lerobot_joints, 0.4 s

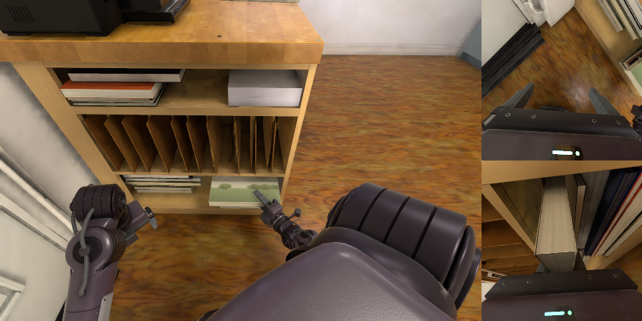R joints -17 5 34 65 -29 38 -94, 427 -452 224, 99 -16 0, 0 1 -100, 30. L joints 20 -5 -38 98 5 -110 33, 478 -25 411, 17 1 -98, 1 -100 -1, 110. Torso joints 244. Head -44 46. Camera 112 -59 955, 50 -48 -72, -69 -72 0
{"right_j1.pos": -16.8, "right_j2.pos": 4.5, "right_j3.pos": 34.3, "right_j4.pos": 65.3, "right_j5.pos": -28.8, "right_j6.pos": 38.1, "right_j7.pos": -94.2, "right_grip.pos": 27, "left_j1.pos": 20.2, "left_j2.pos": -5.2, "left_j3.pos": -37.8, "left_j4.pos": 98.4, "left_j5.pos": 5.5, "left_j6.pos": -109.6, "left_j7.pos": 33.2, "left_grip.pos": 100, "t1.pos": 243.7, "pan.pos": -44.0, "tilt.pos": 46.1}

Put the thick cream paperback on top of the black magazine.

{"right_j1.pos": -10.3, "right_j2.pos": 9.9, "right_j3.pos": 31.8, "right_j4.pos": 53.1, "right_j5.pos": -28.1, "right_j6.pos": 44.8, "right_j7.pos": -94.5, "right_grip.pos": 0, "left_j1.pos": 20.1, "left_j2.pos": -5.1, "left_j3.pos": -37.8, "left_j4.pos": 98.5, "left_j5.pos": 5.5, "left_j6.pos": -109.5, "left_j7.pos": 33.2, "left_grip.pos": 100, "t1.pos": 244.2, "pan.pos": -43.9, "tilt.pos": 46.2}
